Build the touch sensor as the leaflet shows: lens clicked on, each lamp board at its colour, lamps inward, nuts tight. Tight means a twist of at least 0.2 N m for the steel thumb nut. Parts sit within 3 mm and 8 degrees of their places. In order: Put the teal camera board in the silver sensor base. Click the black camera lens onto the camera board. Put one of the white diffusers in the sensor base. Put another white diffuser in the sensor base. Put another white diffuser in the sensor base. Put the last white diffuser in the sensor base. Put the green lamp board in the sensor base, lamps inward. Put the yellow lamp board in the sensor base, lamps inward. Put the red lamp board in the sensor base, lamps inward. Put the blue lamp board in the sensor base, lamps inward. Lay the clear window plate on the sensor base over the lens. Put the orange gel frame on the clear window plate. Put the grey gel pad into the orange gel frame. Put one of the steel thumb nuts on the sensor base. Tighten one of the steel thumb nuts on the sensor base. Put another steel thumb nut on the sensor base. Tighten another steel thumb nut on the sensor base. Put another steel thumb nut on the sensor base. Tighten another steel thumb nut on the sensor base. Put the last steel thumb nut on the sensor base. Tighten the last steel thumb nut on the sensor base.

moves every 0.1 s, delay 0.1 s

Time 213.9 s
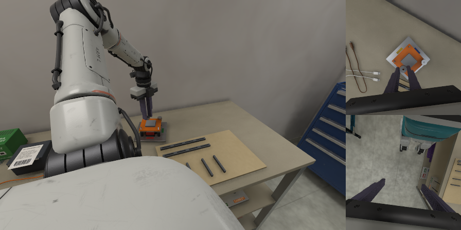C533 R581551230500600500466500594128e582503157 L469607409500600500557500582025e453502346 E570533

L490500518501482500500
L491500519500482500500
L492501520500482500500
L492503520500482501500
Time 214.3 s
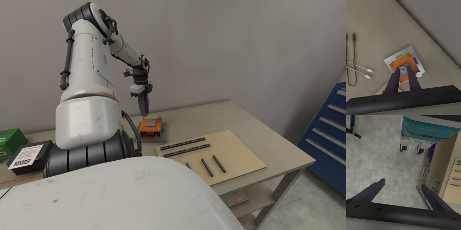C533 R581551230500600500466500594128e582503157 L465607417500600500531500595025e455507350 E570533

L492506518500482500500
L491509515501482500500
L494513512501483500500
L497514508501484500500
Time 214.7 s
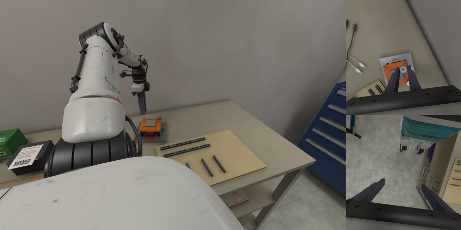C533 R581551230500600500466500594128e582503157 L461610425500600500504500600025e457516354 E570533

L499512504500489500500
L500508502500494500500
L500504500
hold
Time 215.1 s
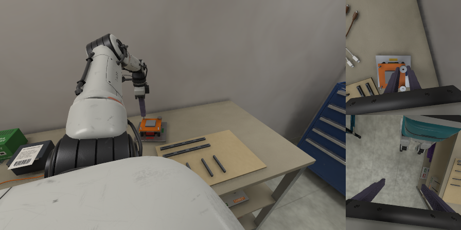C533 R581551230500600500466500594128e582503157 L460615427500600500486500599025e458521356 E570533

L500500500
hold
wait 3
L501500499
L501501498
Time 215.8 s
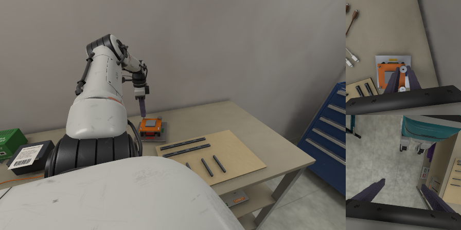C533 R581551230500600500466500594128e582503157 L460615427500600500486500599025e458521356 E570533

L500502500
L499503501
L499502499
L499502498
